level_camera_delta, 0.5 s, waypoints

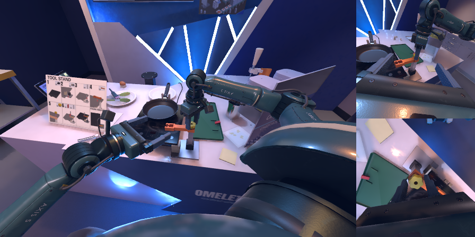R 63 398 437, 0 100 -1, -71 -1 -70, 43. L -78 303 317, 68 19 71, 72 1 -69, 110. Base. Head -34 40. Camera 572, 0 64 77, 100 0 0

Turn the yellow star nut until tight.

R500500500500561499485 L500500500 B500500500
